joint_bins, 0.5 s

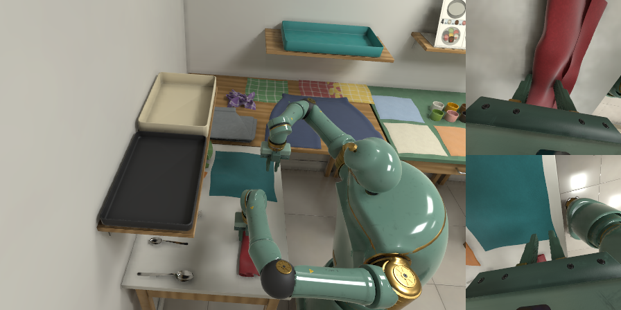R joints 115 68 -77 131 -121 129 109, 415 -278 118, 0 0 -100, -100 0 0, 22. L joints 117 10 -102 96 126 -95 23, 499 -11 16, 0 0 -100, -100 0 0, 44. Torso joints 155. Base. Camera 578 648 1028, 0 -74 -68, -100 -5 5

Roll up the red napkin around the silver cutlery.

128 128 128 128 128 128 128 51 128 128 128 128 128 128 128 83 128 128 128 128
